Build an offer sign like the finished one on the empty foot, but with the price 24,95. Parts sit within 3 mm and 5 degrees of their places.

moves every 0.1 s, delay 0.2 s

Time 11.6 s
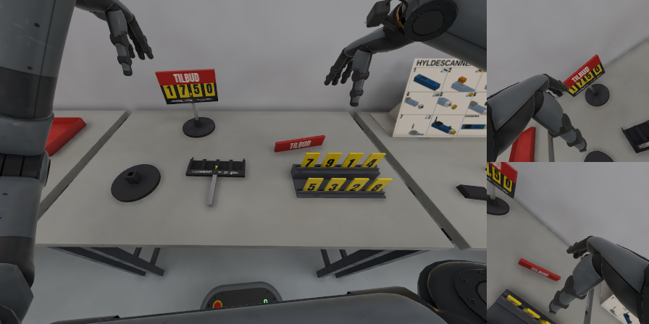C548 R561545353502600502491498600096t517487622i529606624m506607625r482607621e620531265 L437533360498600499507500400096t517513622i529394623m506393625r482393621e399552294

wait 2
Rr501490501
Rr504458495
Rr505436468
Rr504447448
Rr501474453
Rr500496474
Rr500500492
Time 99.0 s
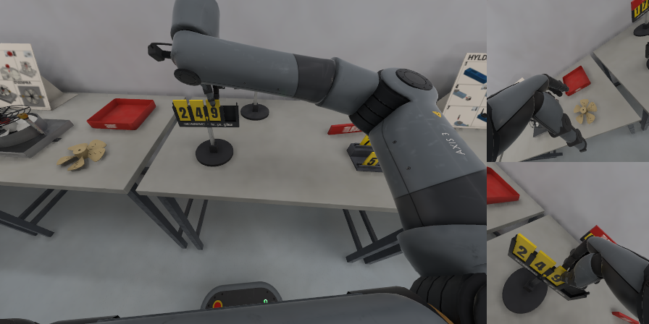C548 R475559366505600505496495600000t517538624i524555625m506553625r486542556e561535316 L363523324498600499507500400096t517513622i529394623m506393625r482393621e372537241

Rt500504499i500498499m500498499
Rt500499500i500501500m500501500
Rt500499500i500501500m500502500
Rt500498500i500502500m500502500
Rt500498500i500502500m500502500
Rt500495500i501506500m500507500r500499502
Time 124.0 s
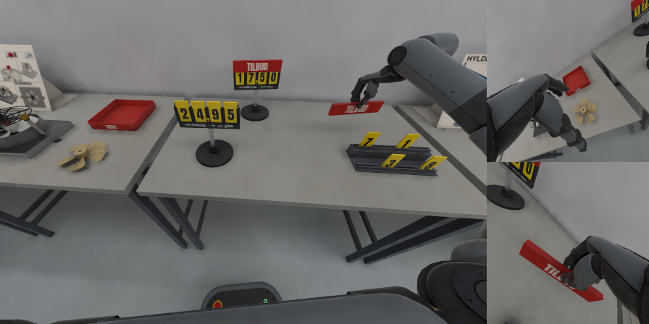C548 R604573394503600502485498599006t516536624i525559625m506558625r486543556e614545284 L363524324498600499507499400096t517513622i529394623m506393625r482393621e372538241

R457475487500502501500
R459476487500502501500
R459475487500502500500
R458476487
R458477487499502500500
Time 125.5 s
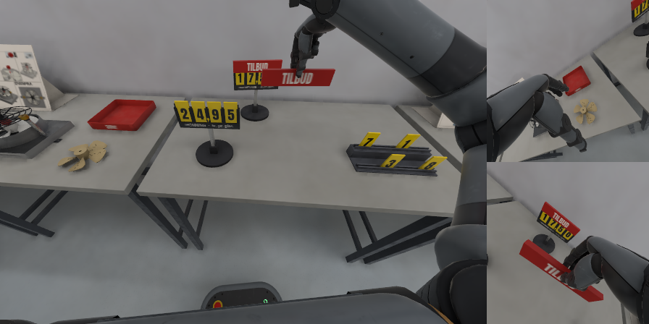C548 R531541375502600502497498600006t516536624i525558625m506558625r486543556e595535302 L363525324498600499507500400096t517513622i529394623m506393625r482393621e372539241

R450501492
R451499492500502501500
R451499491
R451500491500502500500e464491510
R452502491
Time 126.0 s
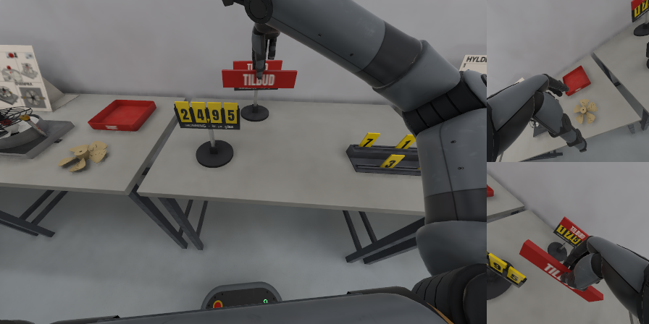C548 R503541371502600501500499600006t516536624i525558625m506558625r486543556e576533312 L363525324498600499507499400096t517513622i529394623m506393625r482393621e372539241

R454503491501502500500
R459505493
R466506496
R474507498
R481507499
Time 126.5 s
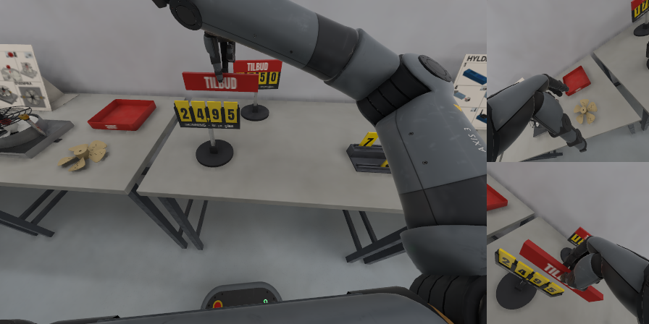C548 R479542367503600502503498600006t516536624i525558625m506558625r486543556e558529315 L363525324498600499507500400096t517513622i529394623m506393625r482393621e372539241

R488505500
R493502500
R497501500
hold
hold
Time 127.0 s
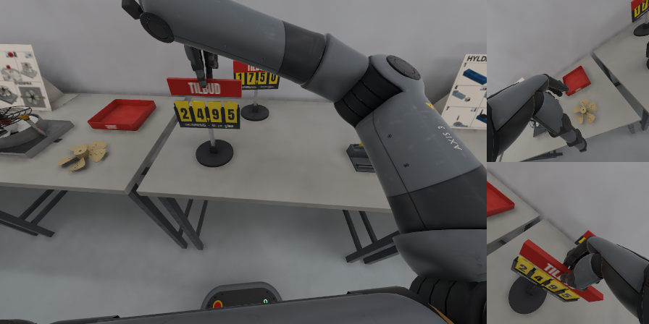C548 R470545367503600502503498600006t516536624i525558625m506558625r486543556e552530316 L363525324498600499507500400096t517513622i529394623m506393625r482393621e372539241

Rt506534483m500479488
hold
R499500500
R499501500501500500500
R498502500
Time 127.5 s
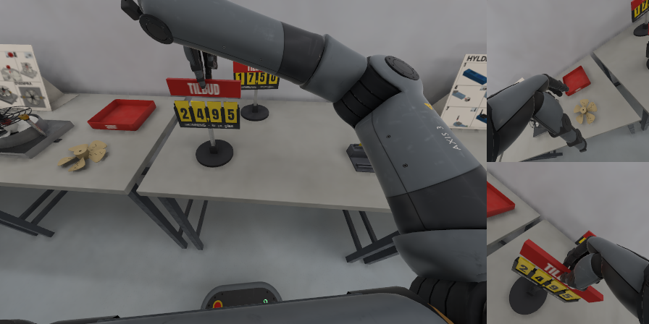C548 R470545367502600502503498600006t516536624i525558625m506558625r486543556e552530316 L363525324498600499507500400096t517513622i529394623m506393625r482393621e372539241

R498503499501499500500
R498504499501499500500
R499504499501500499500
R499504499501500499500
R500503500
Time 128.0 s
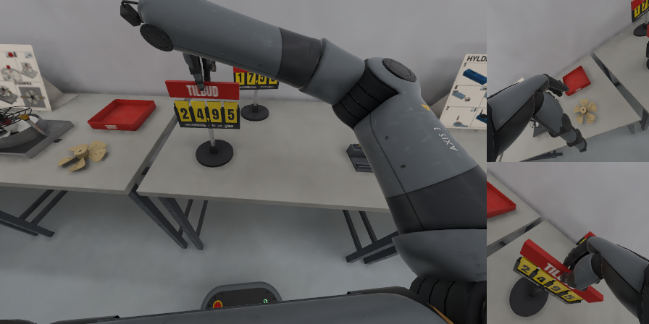C548 R469547366503600504503496600006t517536624i525558625m506558625r486543556e552531316 L363525324498600499507500400096t517513622i529394623m506393625r482393621e372539241

R500502500
R501501500
hold
R500500500
hold
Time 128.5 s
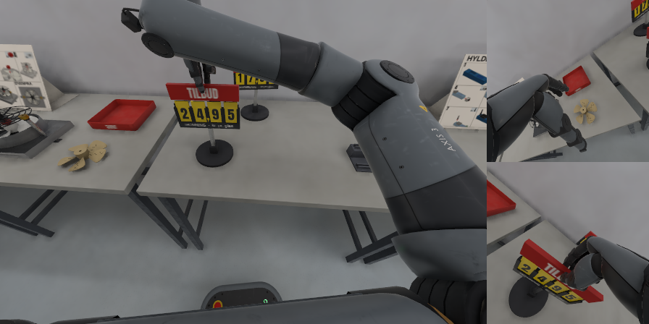C548 R469548367503600504502495600006t517536624i525558625m506558625r486543556e552532316 L363525324498600499507500400096t517513622i529394623m506393625r482393621e372539241

hold
R501500500
R501500500500499501500e504498500
R501501500500498501500
hold
R501501500500499500500
hold
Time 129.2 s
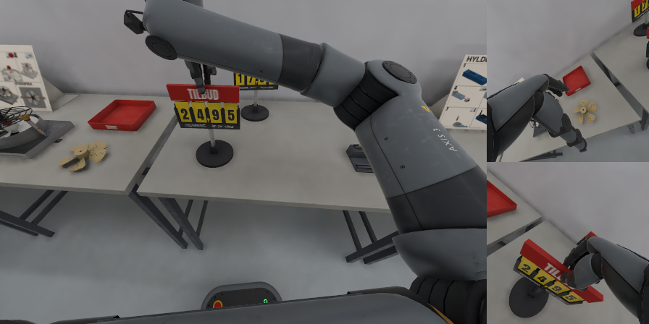C548 R469549367503600504501496600006t517536624i525558625m506558625r486543556e553532316 L363525324498600499507499400096t517513622i529394623m506393625r482393621e372539241

hold
hold
R500499499
hold
R499500498
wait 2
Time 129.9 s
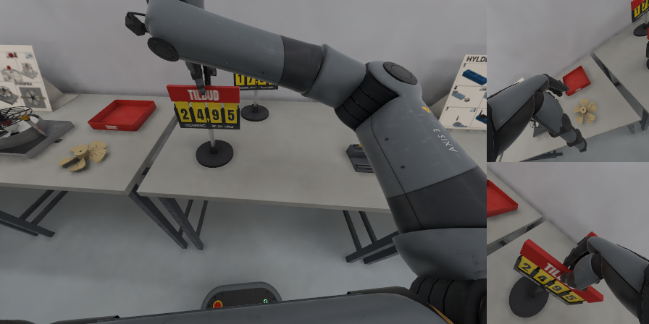C548 R469549366502600505500495600006t517536624i525558625m506558625r486543556e554532316 L363525324498600499507500400096t517513622i529394623m506393625r482393621e372539241

hold
R501500500
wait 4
R501500500
R501501500t505534484
R500502500
hold
R500501499
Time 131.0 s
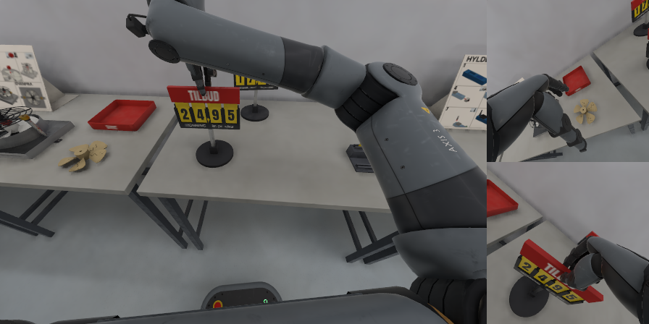C548 R469550366502600505500495600006t516536624i525558625m506558625r486543556e554533316 L363525324498600499507500400096t517513622i529394623m506393625r482393621e372539241

R500501499
R500501500
hold
hold
hold
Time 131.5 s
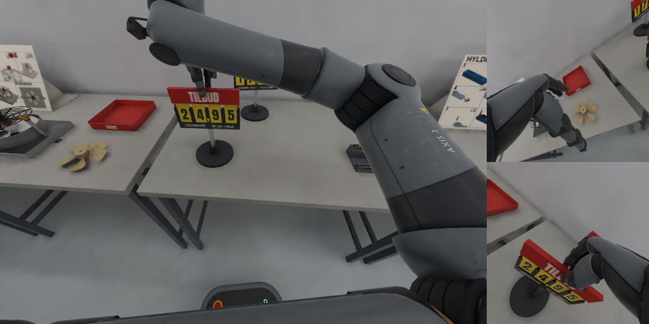C548 R469551366503600505500495600006t516536624i525558625m506558625r486543556e554533316 L363525324498600499507500400096t517513622i529394623m506393625r482393621e372539241

hold
R501500500
R500501500
R500501500
R500501500
R501501500
R500502500
R500502500
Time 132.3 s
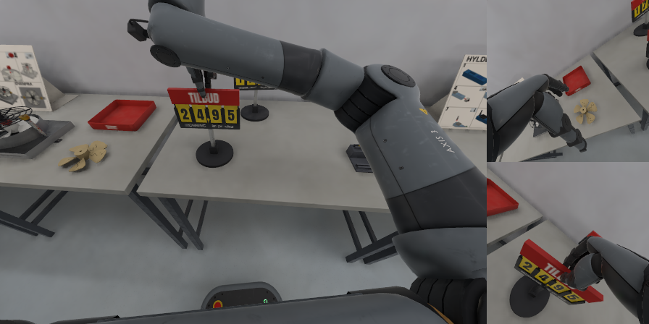C548 R469552366503600505500495600006t516536624i525558625m506558625r486543556e554533316 L363525324498600499507500400096t517513622i529394623m506393625r482393621e372539241

R500502500
R500502500
hold
hold
R500501499t505533484m500479487
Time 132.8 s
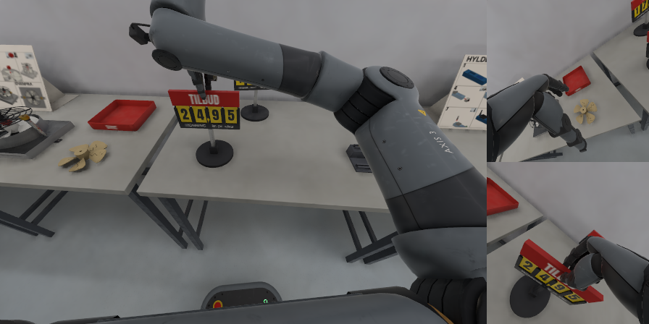C548 R469553367502600504500496600006t516536624i525558625m506558625r486543556e554534316 L363525324498600499507500400096t517513622i529394623m506393625r482393621e372539241

hold
hold
hold
R501500501
R501501501
R501502500
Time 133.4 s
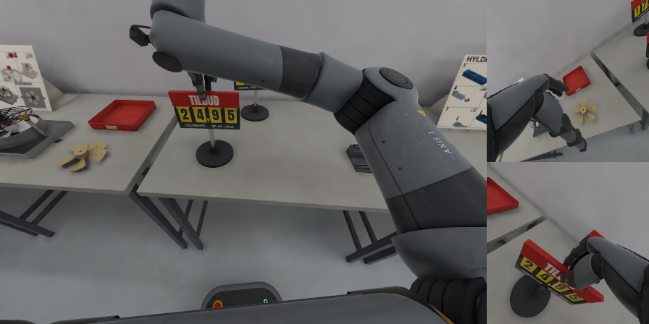C548 R469553367502600505500495600006t516536624i525558624m506557625r486543556e554534317 L363525324498600499507500400096t517513622i529394623m506393625r482393621e372539241

R501502499
R500502499
R500501500
R500501500
R501502500
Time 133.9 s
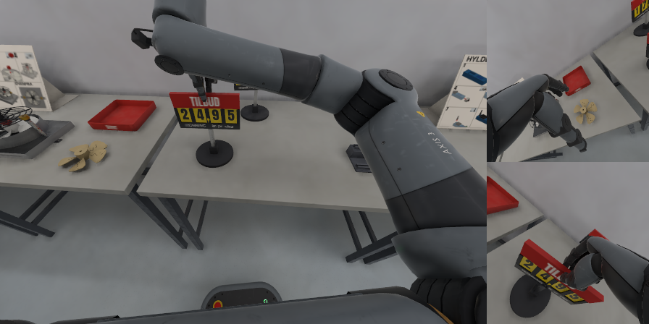C548 R469554367502600505500495600006t516536624i525558624m506557625r486543556e554535317 L363525324498600499507500400096t517513622i529394623m506393625r482393621e372539241

R501502500
R501502500
R500503500
R500503499
R500504500
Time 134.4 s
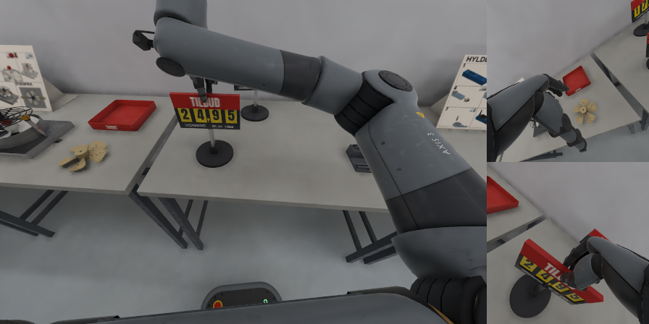C548 R469555367502600505500495600006t516536624i525558624m506557624r486543556e555535317 L363525324498600499507500400096t517513622i529394623m506393625r482393621e372539241

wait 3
R500503500
R501502500
hold
R501501500
hold
hold
Rt503526489i499486494m500484491
Rt501509497i500495498m500494497
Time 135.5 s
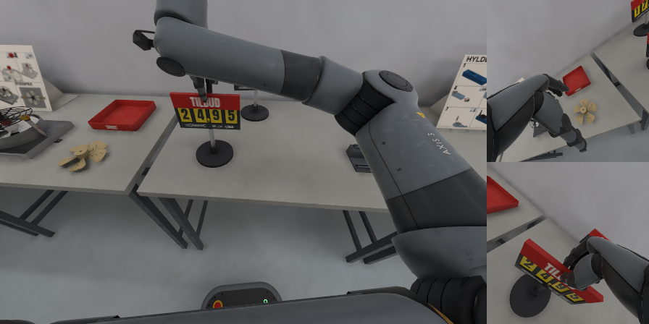C548 R469555366502600505500495600006t516535624i525558624m506557624r486543556e555535317 L363525324498600499507500400096t517513622i529394623m506393625r482393621e372539241

Rt500499500i500501500m500501500
Rt500499500i500502500
Rt500499500i500502500m500502500
Rt500499500i500502500m500502500
Rt500494500i501506500m500506500r500499502
Rt500488499i501511500m500512499r500498505
Ri501510500m500511500r500497506
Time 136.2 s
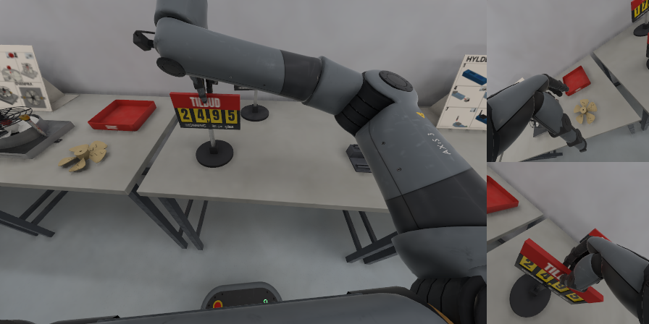C548 R470555366503600504500496600012t516532624i525561624m506560625r486543556e555535317 L363525324498600499507500400096t517513622i529394623m506393625r482393621e372539241

Rt500493500m500507500r500498507
Rt500498500i500502500r500499505
Rr500500504
hold
hold
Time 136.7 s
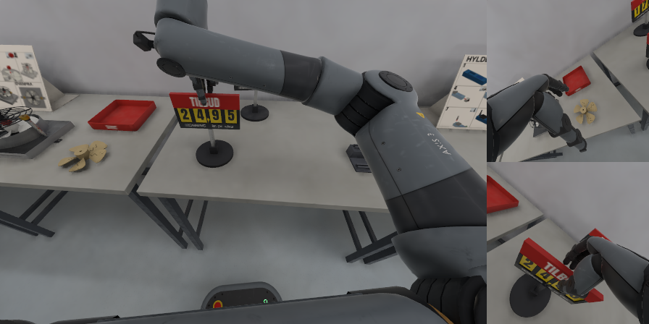C548 R470555366503600505500495600034t516521623i526572625m506572624r487540565e555535317 L363525324498600499507500400096t517513622i529394623m506393625r482393621e372539241

Rr500500501
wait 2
R500496500t500494500i501506500m500506500
R500493500t500489500i501511500m500512500
R500489500t500484500i502516500m500516500
R500485500t500482500i502518500m500518500
R499482500t501482500i501515500m500518500
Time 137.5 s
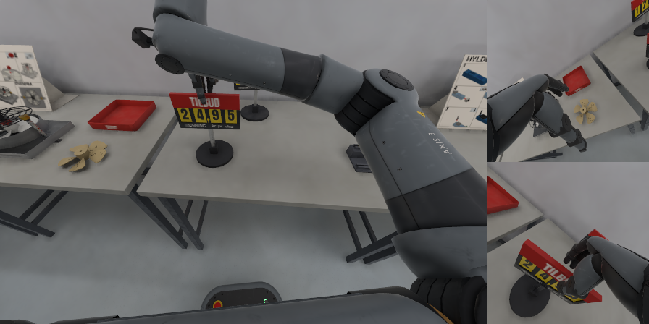C548 R469553366503600504500496600048t516515623i526579625m506579625r487540567e554534317 L363525324498600499507500400096t517513622i529394623m506393625r482393621e372539241

R500480499t501483499i501514500m500518500
R506477497t500486498i501510500m500514500
R515475495e510487496
R527479492500499500500t500496499i500505499
R538485490
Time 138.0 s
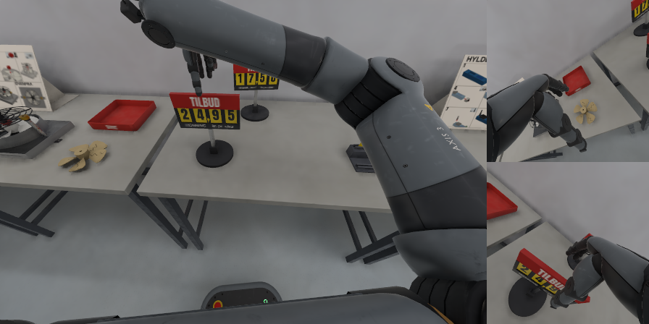C548 R471542366503600504500496600096t517490622i529603625m506605625r487540567e555528315 L363525324498600499507499400096t517513622i529394623m506393625r482393621e372539241

R546491488499499500500e545492491
R548494487499498500500
R547495487499498500500e545499485
R545496487
R547496487499498499500
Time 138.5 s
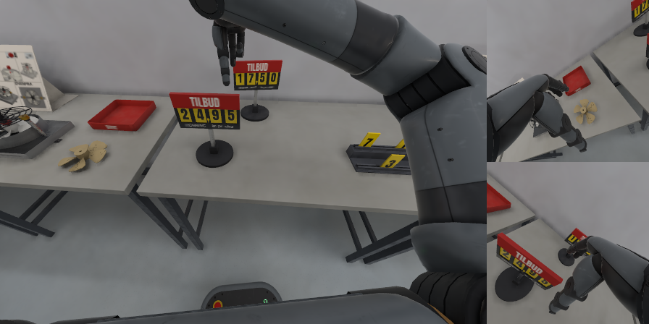C548 R493536359502600505497495600096t517487622i529606623m506607625r487540567e578527310 L363525324498600499507499400096t517513622i529394623m506393625r482393621e372539241

R549496487498498499500
R549496488
R549496488499499500500
R549495488499498500500
R547494489499498499500e533498465
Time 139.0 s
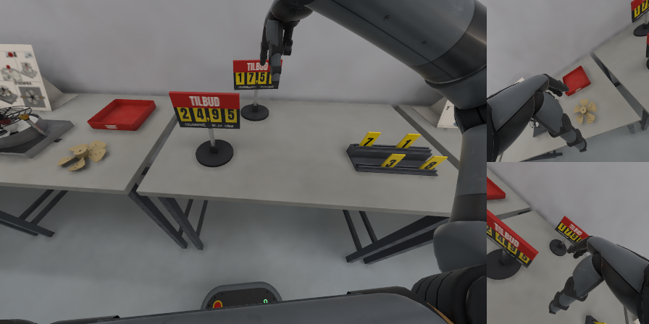C548 R519533352502600503495497600096t517487622i529606623m506607625r487540567e600529297 L363524324498600499507500400096t517513622i529394623m506393625r482393621e372538241

R541496490499499499500
R533497492499499500500
R525498494499499500500
R519498495
R513499496
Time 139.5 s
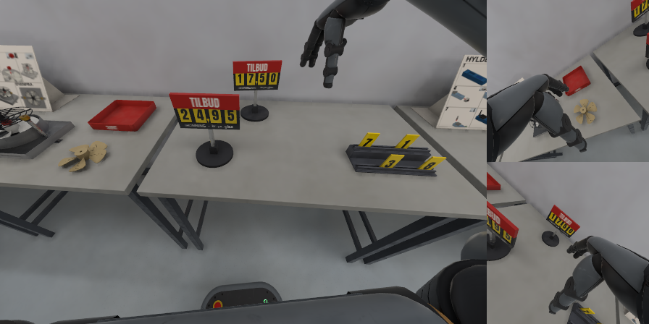C548 R542531347502600503492498600096t517487622i529606623m506607625r487540567e613529280 L363525324498600499507500400096t517513622i529394623m506393625r482393621e372539241

R508499498
hold
R501500500
hold
hold
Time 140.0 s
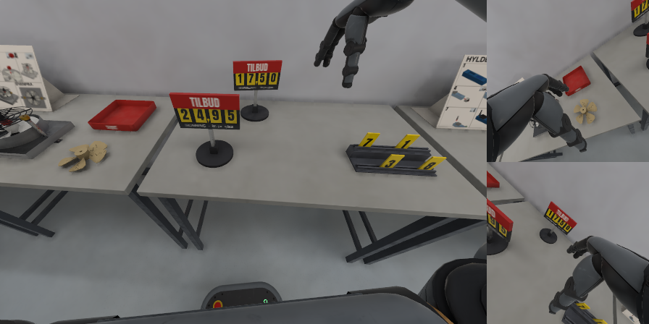C548 R547531346502600502491498600096t517487622i529606623m506607625r487540567e615529276 L363525324498600499507500400096t517513622i529394623m506393625r482393621e372539241

hold
hold
hold
hold
hold
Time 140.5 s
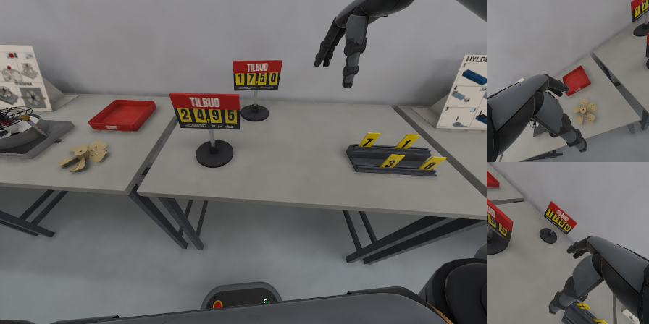C548 R547531345502600502491498600096t517487622i529606623m506607625r487540567e615529276 L363525324498600499507500400096t517513622i529394623m506393625r482393621e372539241

hold
hold
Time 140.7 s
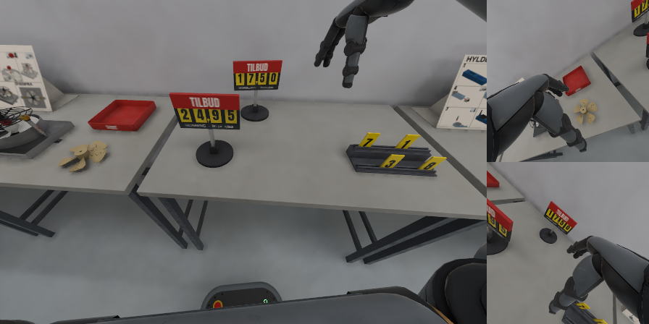C548 R547531345502600502491498600096t517487622i529606623m506607625r487540567e615529276 L363525324498600499507500400096t517513622i529394623m506393625r482393621e372539241

hold
hold
hold
hold
hold
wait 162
done
